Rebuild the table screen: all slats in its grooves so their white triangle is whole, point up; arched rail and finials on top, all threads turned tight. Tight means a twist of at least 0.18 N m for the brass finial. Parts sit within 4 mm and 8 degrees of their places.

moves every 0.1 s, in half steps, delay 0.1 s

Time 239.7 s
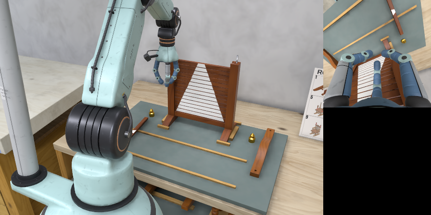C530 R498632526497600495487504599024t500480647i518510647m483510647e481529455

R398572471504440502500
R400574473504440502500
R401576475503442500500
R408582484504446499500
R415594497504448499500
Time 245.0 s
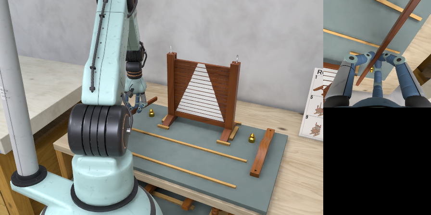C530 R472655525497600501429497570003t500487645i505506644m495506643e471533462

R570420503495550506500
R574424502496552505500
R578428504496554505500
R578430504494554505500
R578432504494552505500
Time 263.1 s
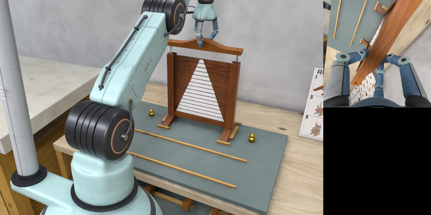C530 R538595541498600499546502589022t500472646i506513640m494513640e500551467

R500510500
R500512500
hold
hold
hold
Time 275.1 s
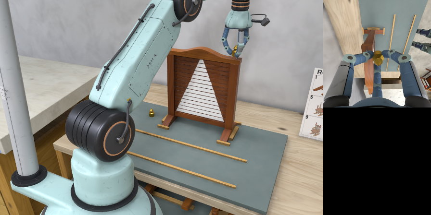C530 R565597516500600500416500446020t500483646i517511647m486510647e509538450

R513504520
R516506528
R514506529
R511506522
R507504512
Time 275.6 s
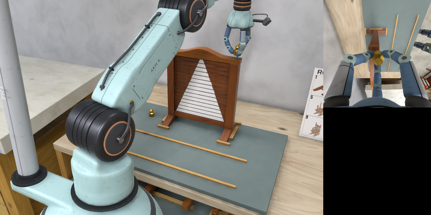C530 R568598522500600500416500446020t500483646i517511647m485510647e513548456

hold
R501502502
R500504500
R500506500
R500506500
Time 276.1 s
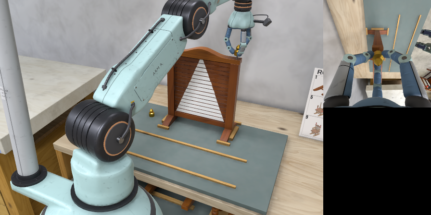C530 R569599523500600500416500446020t500483646i517511647m485510647e514552458

R500506500
R500504500
hold
hold
Ri487493493m513496494
hold
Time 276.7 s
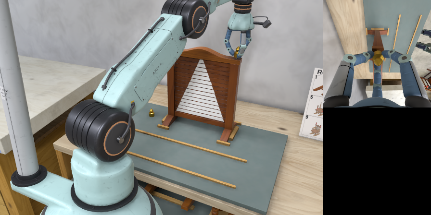C530 R569600523500600500416500446020t500483646i517511647m485510647e514551457

hold
hold
R500504500500498500500
R500508500
R500508500
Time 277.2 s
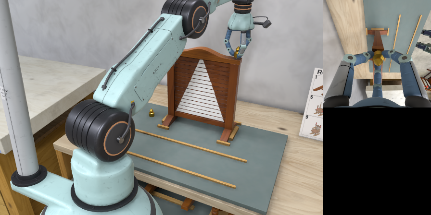C530 R569601523500600500416500445020t500483646i517511646m486511647e514551457

R500504500500508500500i486494494m512496495
R500504500500546500500
R502504499500586500500
R502504499500604500500m512494494
R502504499500608500500
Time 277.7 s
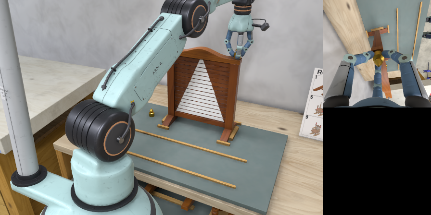C530 R569601523500600500403500475021t500484646i517512646m486511647e514551457

R502504499500608500500
R502504499500608500500
R502504499500608500500
R502504499500610500500
R500504500500610500500
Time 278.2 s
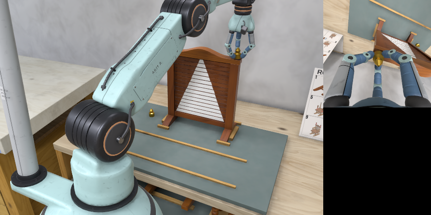C530 R569602523501600500428500569020t500484646i517512646m486511647e514550457

R500504500500608500500
R500504500500608500500
R500504500500608500500
R500504500500608500500
R500504500500608500500
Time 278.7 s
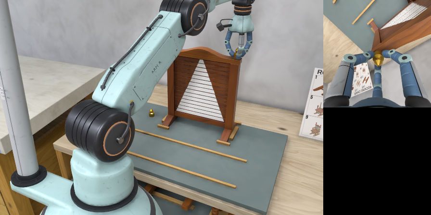C530 R569602522501600500521500598020t500484646i517511646m486511646e513549456

R500504500500608500500
R500504500500608500500
R501504502500610500500
R501504502500608500500t501509496i485495494m512495495
R501504502500608500500
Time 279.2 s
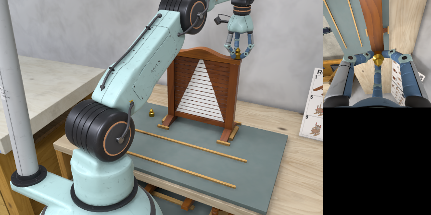C530 R568602522500600500597500523020t500483646i517511646m486510646e513548456

R501504502500608500500
R501504502500608500500
R501504502500608500500
R501504502500608500500
R503504500500608500500
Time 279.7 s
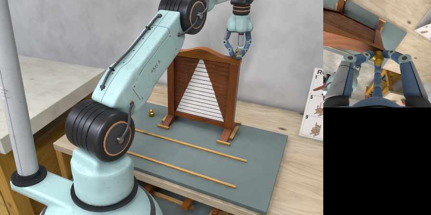C530 R568602523500600501577500437020t500484646i517512646m485511647e513548456

R503504500498608501500
R503504500498608501500
R503504500500608500500
R503504500500602500500
R503504500500562500500
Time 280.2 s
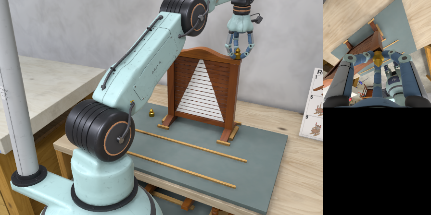C530 R568602523500600500487500401020t500484646i517512646m485511647e513550457

R502504499500524500500
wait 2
Rt501507497i489496495m509496496
Rt500502499i496499499m503499499
Rt500499500i501500500m499501500
Rt500497500i503502500m498502500
Rt500497500i503502500m497502500
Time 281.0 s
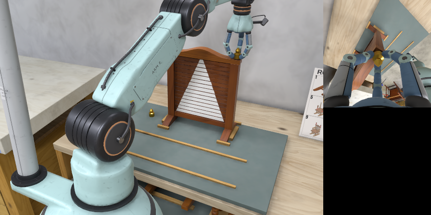C530 R569602523500600501460501408022t500483646i517512647m484511647e514550457

R500504500
Rt500498500i500499500m498501500
Rt500498500m498500500
R500500500500492500500t500493500i504501500m495502499
R499498498500454500500t500492500i506502500m494502499
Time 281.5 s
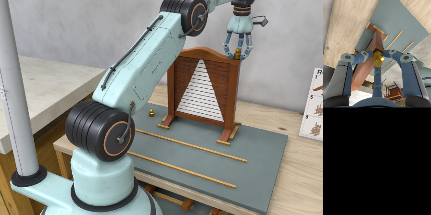C530 R569602523500600501460501408029t500479646i519513647m481513647e514550457

R500498497500414500500
R500498497500398500500
R500498497500396500500i501500500
R503498498500392500500
R504498499500392500500
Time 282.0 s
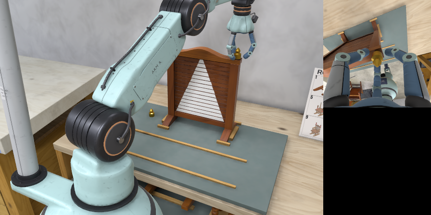C530 R569602523500600500542500409042t500471646i525515647m475515646e514549456

R503500500500394500500
R500500500500394500500
R500500500500394500500
R501498502500394500500
R501500502500394500500
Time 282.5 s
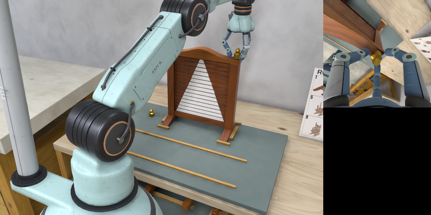C530 R569601523500600500599500488042t500471646i525515647m475515646e514550457

R500500503500392500500
R498500501500392500500
R498500501500394500500
R500498500500394500500
R500500500500394500500
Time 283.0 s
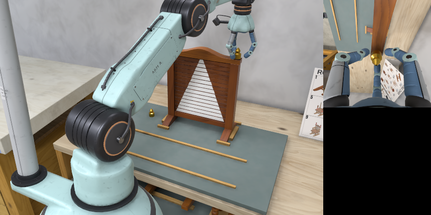C530 R569601523500600501562499579042t500471646i525515647m475515646e514550457

R498500501500394500500
R498500501500394500500
R497500500500394500500
R499500498500392500500
R499500498500394500500
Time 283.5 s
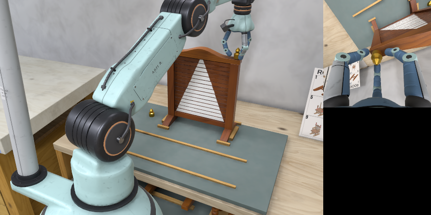C530 R569601523500600501476499597042t500471646i525515647m475515646e514550457

R500500500500394500500
R500500500500394500500
R499502498500394500500t500504500i496497500m503498500
R499502498500392500500
R499500498500394500500t500504500i497498500m503498500
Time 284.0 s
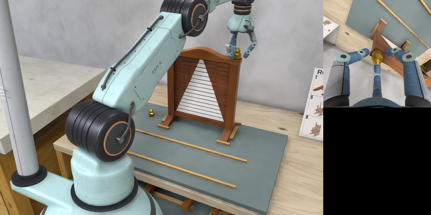C530 R568601523500600500402500520038t500473646i523513647m476514646e514550457

R500500500500394500500t500503499i496498498m504498499
R500500500502400499500t500504500i496498500m503498500
R500502500502438499500m503498501
Rt500503501i497499501m503498501
Rt500504500i496498500m504498500
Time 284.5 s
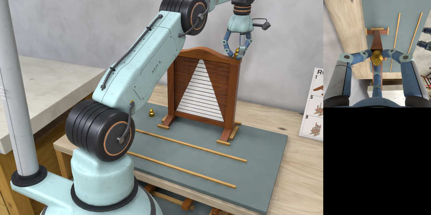C530 R568602523500600501416500446028t500478646i519511646m480512646e513549456

R500500500500500500500t500504500i496497500m505497500
Rt500501500i498499500m505497500
Rt500502499i497498498m503498498
Rt500506497i492495495m507496495
R502500499500508500500t500508497i491495495m508495495
R500498500500546500500t500507497
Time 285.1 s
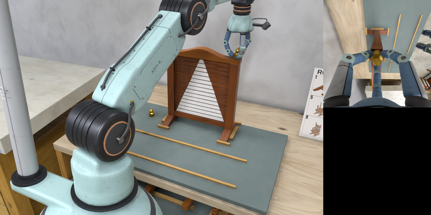C530 R568602523500600501416500445022t500480646i516509646m484510646e513549456

R500498500500586500500
R500498500500604500500t500507497i491495496m509495496
R500498500500606500500t500508497i490494495m510494495
R498500501498608501500t500509496i489493494m511493494
R500500503498608501500i488493494
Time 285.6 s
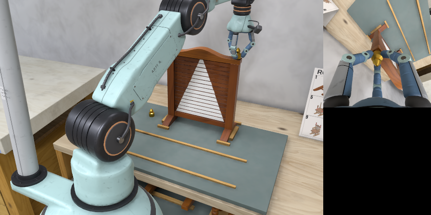C530 R569602523500600501401500516021t500481646i516509646m484510646e513549456

R501498502500608500500
R500498500500606500500
R501500502500606500500
R501500502500606500500
R501498502500606500500
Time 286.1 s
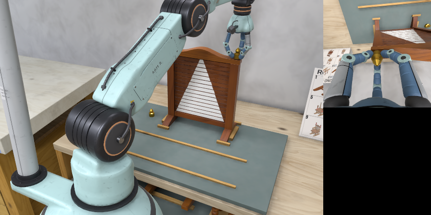C530 R569602523500600500472500596021t500481646i516508646m485509646e514550457

R501498502500608500500
R501500502500608500500
R500500500500608500500
R502498499500608500500
R503498500500606500500
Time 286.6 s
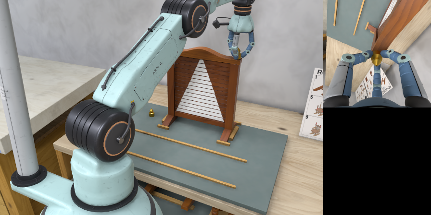C530 R569602523500600500559500581021t500481646i516508646m484509646e514551457

R503500500500606500500
R502500499500608500500
R502500499499608498500
R500500500499608498500
R500500500502606499500
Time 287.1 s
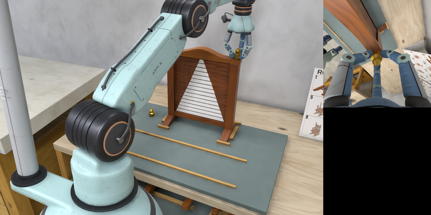C530 R569602523500600500600500492021t500480646i516508646m484509646e514551457

R502500499502606499500
R502500499500608500500
R500500500500608500500
R500500500500606500500
R500498500500608500500
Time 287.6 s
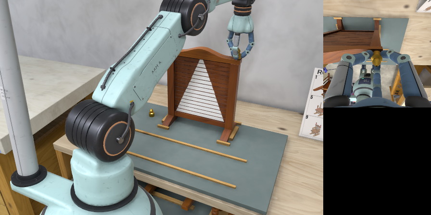C530 R569602523500600501546501411021t500481646i515509646m484509646e513549456

R500500500498606501500t500510496m510493495
R500500500498598501500
R500500500500562500500
hold
hold
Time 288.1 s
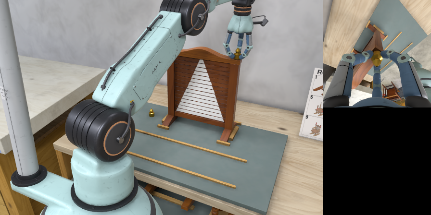C530 R569602523500600501460501408021t500481646i515509646m484509646e513549456

hold
Rt500505498i495497498m506496498
Rt500499500i500499500m501500500
Rt500498500i502501500m498501500
R502500499t500497500i502501500m498501500
hold
R500500500
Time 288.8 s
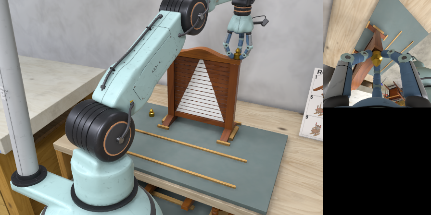C530 R569602522500600501461501408026t500478646i517510646m481510647e513549456

R500500500500476500500t500494500i507504500m494504500
R500498500500434500500t500494500i507504500
R500498500500404500500t500495500
R503498500500394500500
R503498500500392500500i502501500
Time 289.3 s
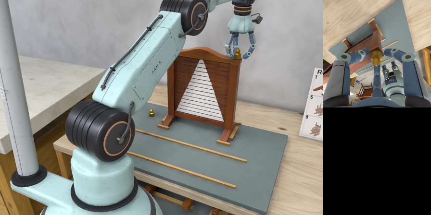C530 R569602522500600500513500401040t500472646i524514647m476514647e514549456

R501500502500394500500
R500500500500394500500
R500500500500394500500
R501498502500394500500
R501498502500392500500
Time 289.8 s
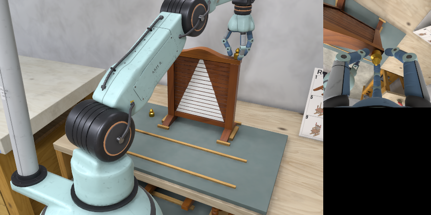C530 R569601523500600500591500459042t500471646i525515647m475514647e514550457

R501500502500392500500
R500500500501394502500
R498500501501394502500
R498500501500392500500
R498500501500392500500
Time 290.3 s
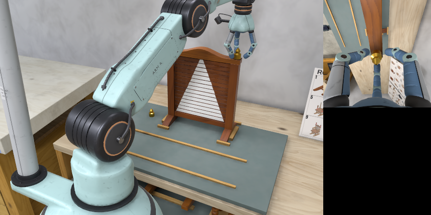C530 R569601523500600500583500556042t500471646i525515647m475514647e514551457

R498500501500394500500
R500500500500394500500
R500498500500394500500
R498500501500394500500
R497500500500392500500
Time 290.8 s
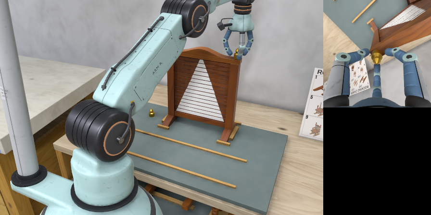C530 R569601523500600500496500600042t500471646i525515647m475514647e514551457

R497500500500392500500
R499500498500392500500
R500502500500392500500
R500502500500394500500
R499502498500394500500t500501500i498499500m502499500
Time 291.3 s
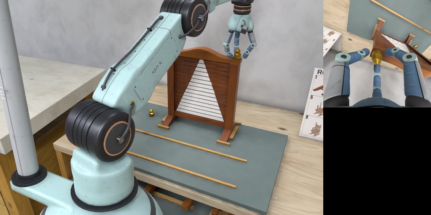C530 R569601523500600500408500540042t500471646i525515647m475514647e514550457

R499500498500392500500t500505499i494496498m506496498
R502500499500392500500t500501500i499499500m502499500
R502502499500392500500t500504499i495497498m506497498
R500502500500418500500t500503501i498499501m503499501
R500500500502462499500t500504501
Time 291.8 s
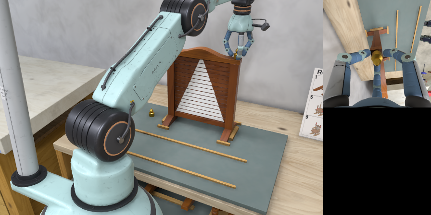C530 R569602523500600500414500449030t500476646i520512645m481511646e513550457

Rt500504500i498499501m502499501
Rt500505500i496498500m504497500
Rt500505500i496498500m504497500
Rt500505500i496498500m502499500
Rt500501499i499500499m502499499
Rt500505497i495497497m507496496
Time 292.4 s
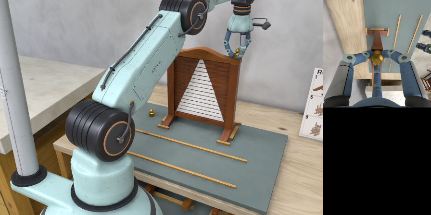C530 R569602523501600501416501445023t500481647i517510647m483510647e513549456

Rt500508496i491494495m511493494
Rt500509496i490494495m512493494
R500500500500524500500m511493495
R500500500500568500500
R500500500500596500500m510492495
R500500500500606500500t500509496i490495495
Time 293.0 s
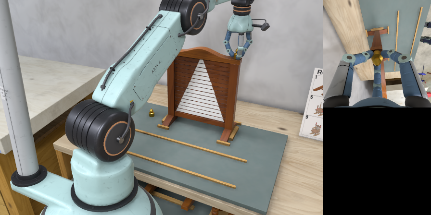C530 R569602523501600500406501467021t500482646i517509646m485510646e513549456

R500500500501606502500t500510496i489494495m511491494
R498500501501606502500
R500500503498606501500
R501500502498606501500
R501500502500608500500
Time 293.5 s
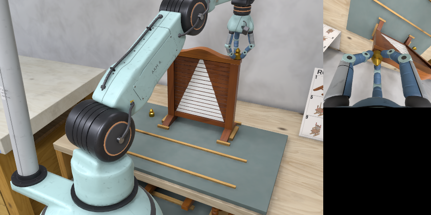C530 R569602523500600500422500562020t500482646i517509646m485510646e513550457

R501500502500608500500
R501500502500608500500
R501500502500608500500
R501500502500606500500i488496494m509491494
R501500502500606500500
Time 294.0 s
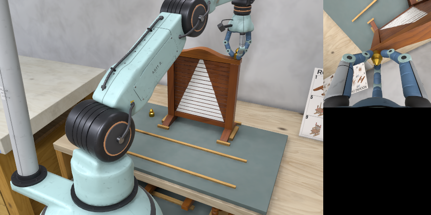C530 R569602523500600500512500599020t500481647i517508646m486509646e514550457

R503500500500606500500
R503500500500608500500
R503500500500608500500
R503500500502606499500
R502500499502608499500i490495495
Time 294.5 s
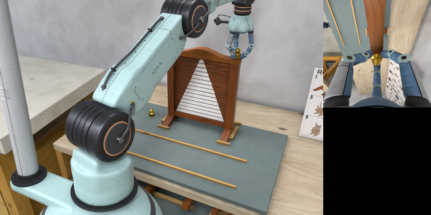C530 R569602523500600500595500532020t500481647i516509645m484508646e514550457

R502500499500606500500
R502500499500608500500
R502500499500606500500
R502500499500606500500
R502500499500606500500
